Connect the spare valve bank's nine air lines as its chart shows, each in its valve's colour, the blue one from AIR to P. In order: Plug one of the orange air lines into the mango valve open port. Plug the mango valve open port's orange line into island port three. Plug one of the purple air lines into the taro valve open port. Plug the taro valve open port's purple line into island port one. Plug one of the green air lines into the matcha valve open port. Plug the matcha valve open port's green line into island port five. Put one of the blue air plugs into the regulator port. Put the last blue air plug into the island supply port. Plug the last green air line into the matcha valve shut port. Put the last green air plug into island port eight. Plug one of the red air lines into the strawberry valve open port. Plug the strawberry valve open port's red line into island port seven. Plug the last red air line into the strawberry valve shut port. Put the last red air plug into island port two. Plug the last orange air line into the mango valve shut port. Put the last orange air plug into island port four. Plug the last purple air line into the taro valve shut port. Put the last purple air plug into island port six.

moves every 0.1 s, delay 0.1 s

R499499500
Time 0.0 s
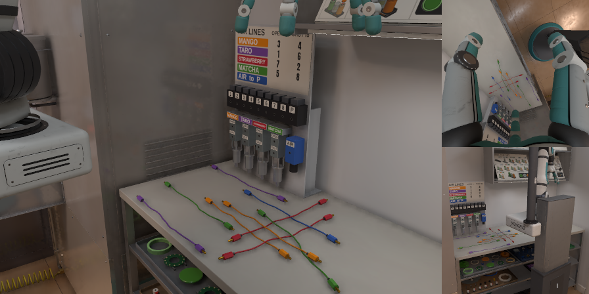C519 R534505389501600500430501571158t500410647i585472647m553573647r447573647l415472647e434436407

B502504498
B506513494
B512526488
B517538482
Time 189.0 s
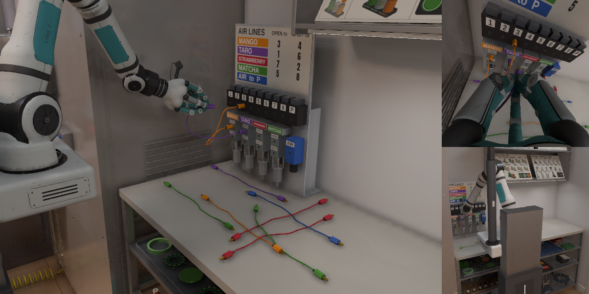C519 R489574580579542545522549416005t500488648i510496648m504507646r493509647l491496647e411472488

R508510548498483496500
R512510544499487497500
R515507536500491498500
R517504524501496498500
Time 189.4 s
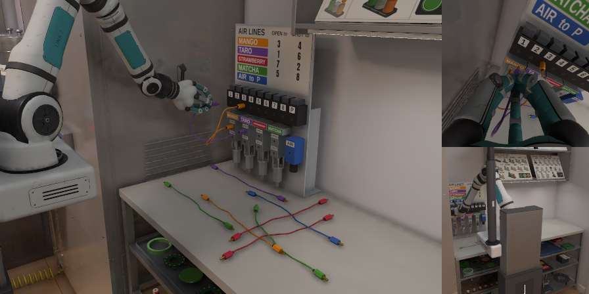C519 R493578601570540560542545421005t500488648i510496648m504507646r494509647l491496647e417478499

R517500514
R511499506502500499500
hold
hold
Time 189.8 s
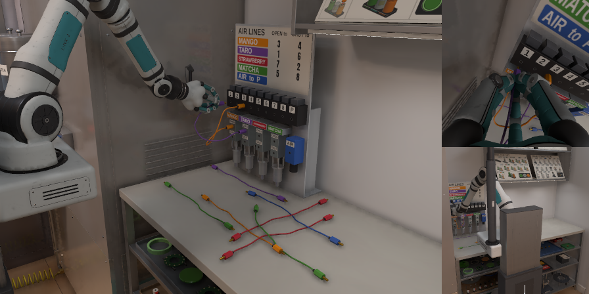C519 R498579607569537562544545423005t500488648i510496648m504507646r493509647l491496647e422482504

hold
hold
hold
R502499501501502499500
R504500502502503497500
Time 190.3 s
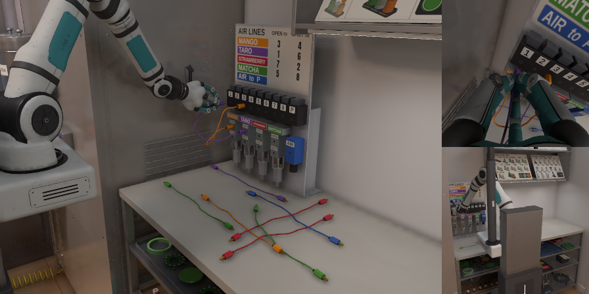C519 R499579607570537561544546423005t500488648i510496648m504507646r493509647l491496647e422482505

R505501503503503496500
R505501503503503497500
R504500503502502498500
R504499501
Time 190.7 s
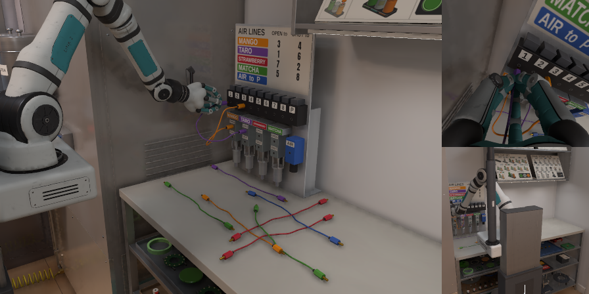C519 R501579609574531559543547422005t500488648i510496648m504507646r493509647l491496647e423485508

R504499500
R504498501
R504498502
R504499502
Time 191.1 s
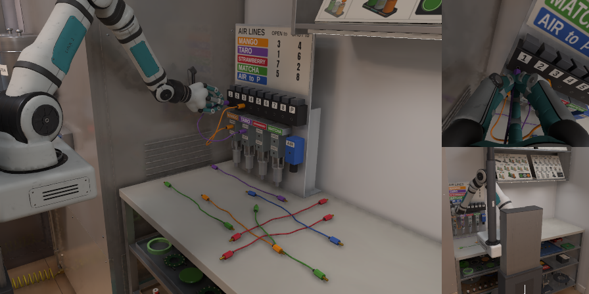C519 R503579610574531559543546422005t500488648i510496648m504507646r493509647l491496647e424486509

R503499501
hold
hold
hold
R504499501500500500500
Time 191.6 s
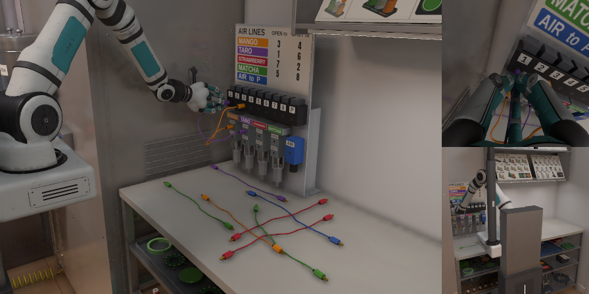C519 R503579611574531559543546422005t500488648i510496648m504507646r493509647l491496647e424487510

R507498503
R508498504499500501500
R509497505
R510497506500500501500l507504495
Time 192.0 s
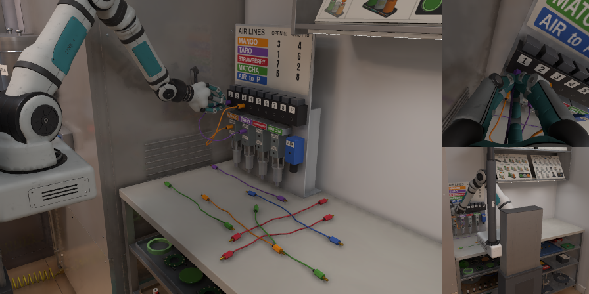C519 R504579611574532559542546422004t500488648i510496648m504507646r493509647l491496647e425487510

R511499506l511506492
R509498504l513507491
Rl515509489
hold
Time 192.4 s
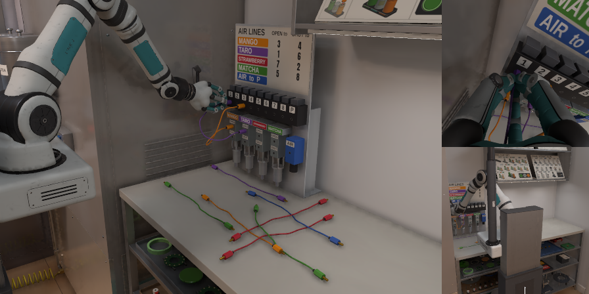C519 R506579612573534559542546422004t500488648i510496648m504507646r493509647l491496646e425488510

Rl514510489
hold
R508498504
R505498502
R502498500
R499498497l508504496
R497498495
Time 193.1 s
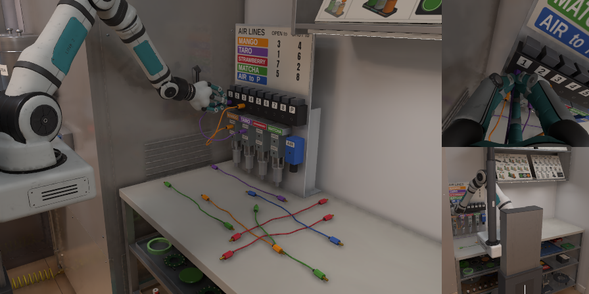C519 R505579612573534559542546422004t500488648i510497648m504507646r494509647l491496646e425487510

R497498496l506503497
Rl505503497
hold
hold
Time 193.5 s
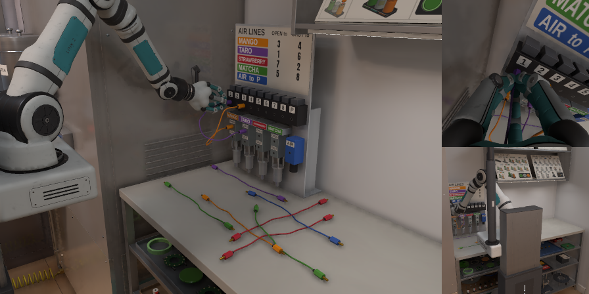C519 R505579612574533559542546422005t500488648i510496648m505507646r493509647l490496647e425487510

Rt500489499i508498501m505507501r495507501l492498501
hold
Rt500489498i508498500m505507500r495507500l492498500
Rt500486499i508497500m505507500r495507500l492498500
Rt500485500i508497500m505507500r495507500l492498500
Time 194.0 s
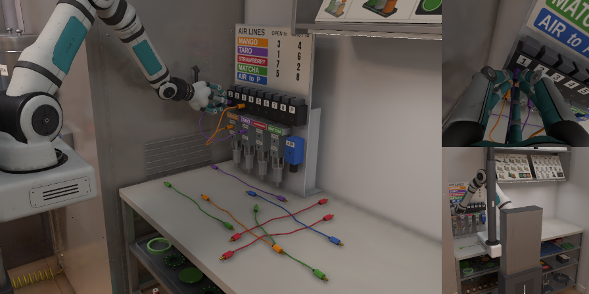C519 R504579611574533559542546422022t500478647i517495648m509513646r489514648l484494647e424487509

Rt500489500i508497499m505507499r495507499l492498499
Rt500495500i508497499m505507499r495507499l492498499
Ri508497499m506508500r495507499l492497499
Ri509497500m507509501r495508500l490497500
